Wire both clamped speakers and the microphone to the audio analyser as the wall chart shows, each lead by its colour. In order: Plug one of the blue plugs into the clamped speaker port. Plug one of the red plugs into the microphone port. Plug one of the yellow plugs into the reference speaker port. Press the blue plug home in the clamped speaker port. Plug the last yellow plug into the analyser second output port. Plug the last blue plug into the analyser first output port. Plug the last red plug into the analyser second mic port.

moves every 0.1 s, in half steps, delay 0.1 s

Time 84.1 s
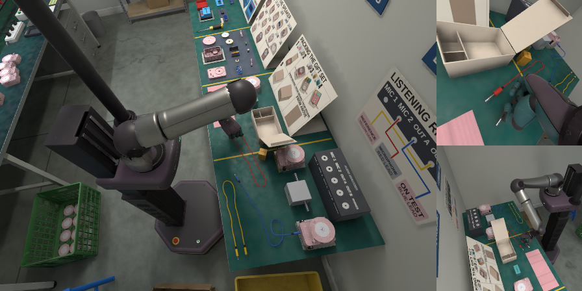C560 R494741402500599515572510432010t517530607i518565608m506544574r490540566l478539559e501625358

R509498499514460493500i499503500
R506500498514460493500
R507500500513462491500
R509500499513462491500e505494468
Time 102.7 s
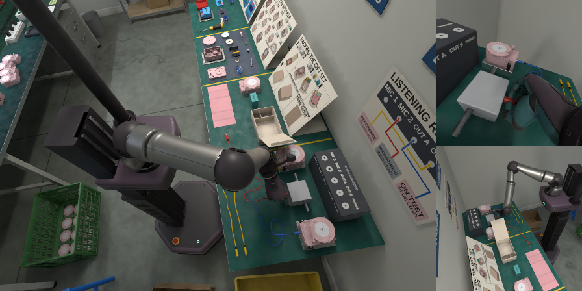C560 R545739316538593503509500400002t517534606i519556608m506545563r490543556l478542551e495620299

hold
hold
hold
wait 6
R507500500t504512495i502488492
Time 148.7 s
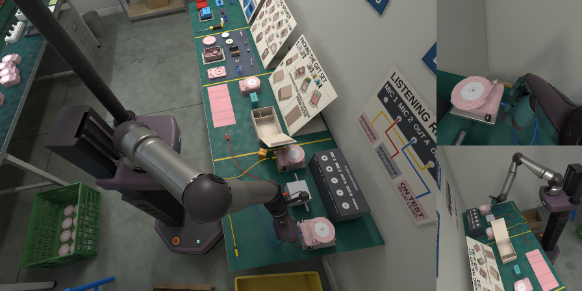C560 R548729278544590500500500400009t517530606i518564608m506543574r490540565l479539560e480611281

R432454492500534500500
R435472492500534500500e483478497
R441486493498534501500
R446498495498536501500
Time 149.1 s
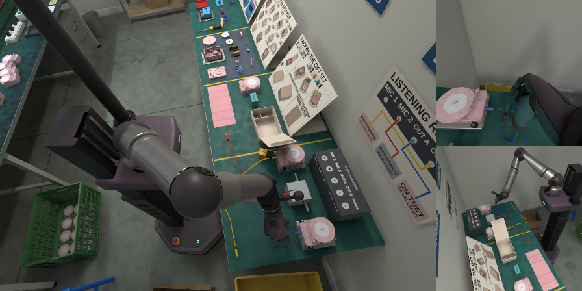C560 R537721276544590491481500402009t517530606i518564608m506543574r490540566l479539560e476603281

R452500493500536500500
R452504493500536500500
R454504492499536498500
R454506492499536498500
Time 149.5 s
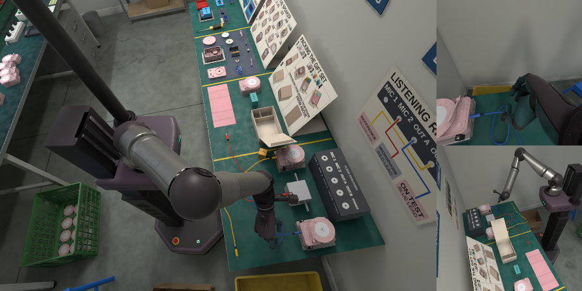C560 R528721275541590482460500408009t517530606i518564608m506543574r490540566l479539560e475604281

R456506491499536498500
R457506490500536500500
R457504490500536500500e498516489
R459504489500536500500
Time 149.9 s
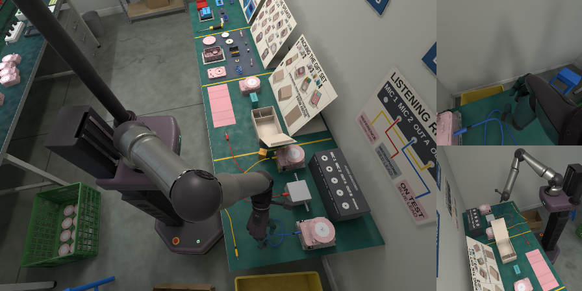C560 R520722273537589473441500419009t517530606i518564608m506543574r490540566l479539560e476606280

R457506490499536498500
R457508490499536498500
R457510490500536500500
R459510489498536501500
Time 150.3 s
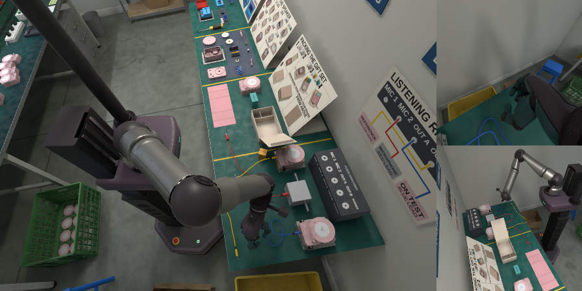C560 R513723270531589465425500434009t517530606i518564608m506543574r490540566l479539560e475608278

R459510489498536501500
R457510490499536498500
R456512491499536498500
R456516491499536498500
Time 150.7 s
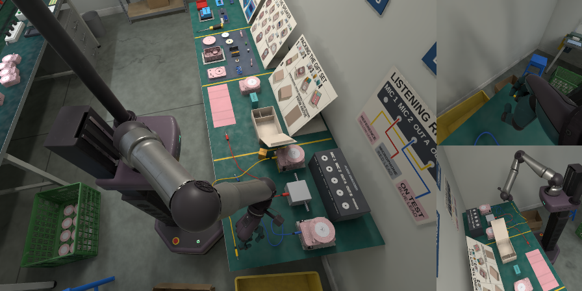C560 R505725268521588458411500454009t517530606i518564608m506543574r490540566l479539560e474611275

R455524489500536500500e489530479
R455534489500536500500
R453542490500536500500
R458542491500532500500
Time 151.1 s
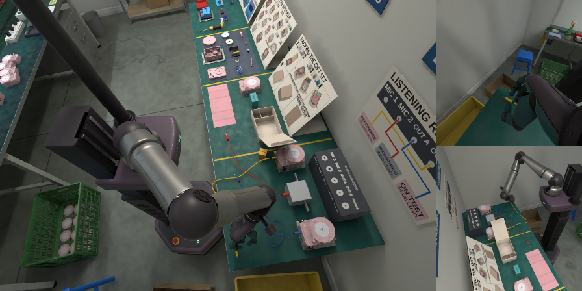C560 R498729266513588455404500472009t517530606i518564608m506543574r490540566l479539560e472615273

R462540494500526500500
R472532494500520500500
R478524495500516500500
R486514497
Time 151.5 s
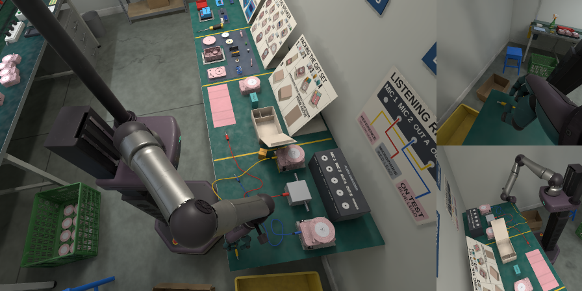C560 R491736265505588453401500489009t517530606i518564608m506543574r490540566l479539560e471621270

hold
hold
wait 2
R498504501
R497508499
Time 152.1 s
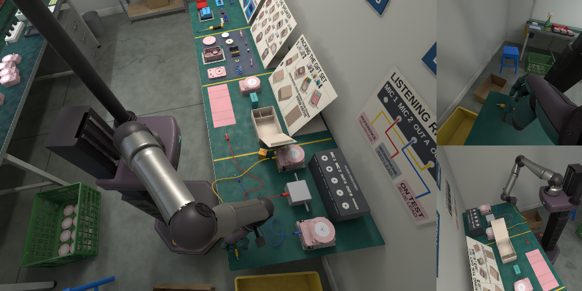C560 R489738264503588453400500493009t517530606i518564608m506543574r490540566l479539560e471623269

R497518499
R499524498
R499528498
R499528498
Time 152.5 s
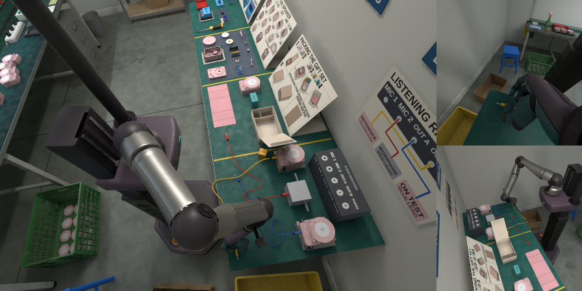C560 R489741264503588453400500493009t517530606i518564608m506543574r490540566l479539560e472626269

R497528499
R497528499
R497528499
R498528501
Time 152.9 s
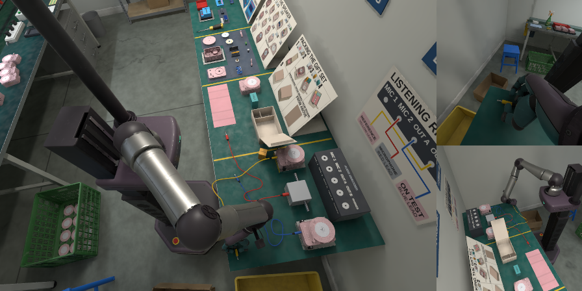C560 R489746263503588453400500493009t517530606i518564608m506543574r490540566l479539560e473629269

R500524500
R498518501
hold
R498506501
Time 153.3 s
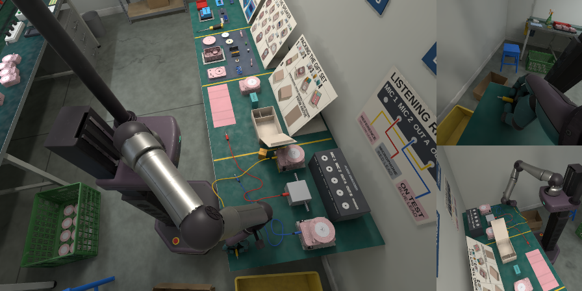C560 R489750263503588453400500493009t518530606i518564607m506543574r490540566l479539560e474633270

hold
Rt500499501
hold
Rt499499501
Ri499500501
Rt499499502
hold
Rt499504501i500496501
Rt500504501
Ri501495500
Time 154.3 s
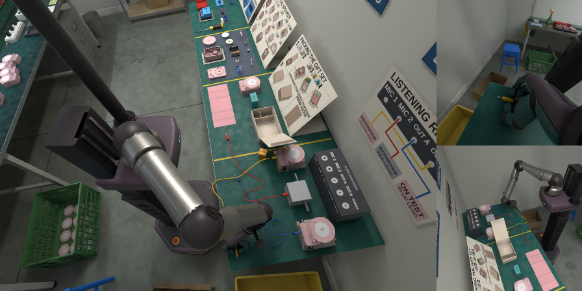C560 R489750263503588453400500493007t518531606i518563608m506543574r490540566l479539560e474633270

Rt499503500i500495500
Ri500495500
Rt499502500i500496500
Rt499497501i500496501
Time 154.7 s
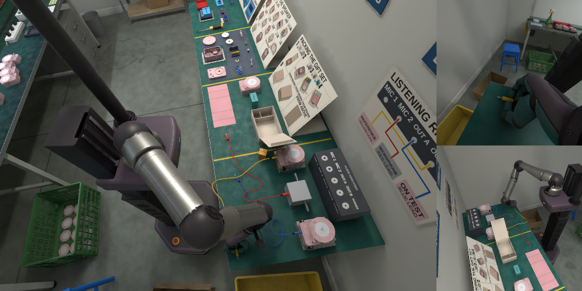C560 R489750264503588453400500493001t519534606i519557607m507543574r490540566l479539560e474633270

Rt499498500i500501500
Rt499501499i500499499m500500499r500500499l500500499
R500502500t499504499i500498499m500500497r500500497l500500497
R498500501t499504499i500497499l501500497
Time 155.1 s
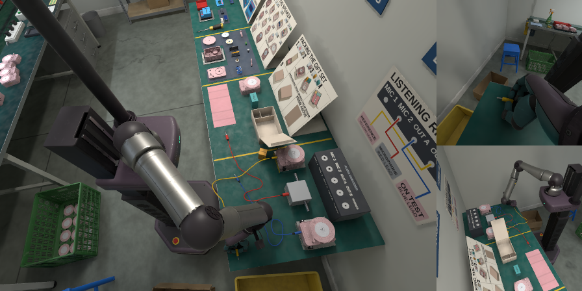C560 R489750263503588453400500493000t519534605i519555606m507543573r490540565l479539559e474633270

Rt500504499i501496499m500500497r500500497
Rt500504499m500500497r500500497l501501497
R497500499t500505499m500500497r500500497
hold
